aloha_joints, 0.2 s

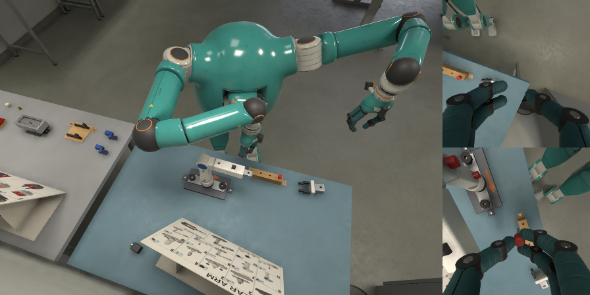R joints 106 41 -66 120 99 -95 -40, 332 -14 216, -2 -1 -100, -80 60 1, 3, tips 0 -10 145, 12 13 147, -12 9 146. L joints 125 114 -89 128 -67 96 126, 321 376 300, 1 1 -100, 7 100 1, 25, tips 0 21 145, 12 -20 146, -12 -20 146. Torso joints 444. Base. Camera 767 -138 967, -52 4 -85, 10 100 -1
[2.178, 1.998, -1.548, 2.241, -1.169, 1.676, 2.206, 0.19, 0.000, 0.021, 0.145, 0.012, -0.020, 0.146, -0.012, -0.020, 0.146, 1.843, 0.713, -1.159, 2.100, 1.728, -1.650, -0.699, 0.03, 0.000, -0.010, 0.145, 0.012, 0.013, 0.147, -0.012, 0.009, 0.146, 0.444, 0.000, 0.000, 0.000]

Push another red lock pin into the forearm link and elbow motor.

[2.182, 1.998, -1.544, 2.242, -1.167, 1.680, 2.207, 0.20, 0.000, 0.022, 0.145, 0.012, -0.020, 0.146, -0.012, -0.020, 0.146, 1.878, 0.829, -1.112, 2.095, 1.832, -1.701, -0.702, 0.00, 0.000, 0.000, 0.141, 0.012, 0.004, 0.143, -0.012, 0.004, 0.145, 0.444, 0.000, 0.000, 0.000]
